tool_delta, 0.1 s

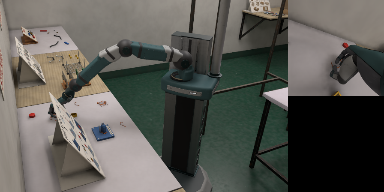R -497 906 1396, -2 98 -20, -99 0 12, 2, tips 18 34 106, 18 60 108, 6 43 75. Base. Camera 916, 1 47 88, 100 -2 0

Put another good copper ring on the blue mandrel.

R499500506500500500501t500500500i499500499m500500500
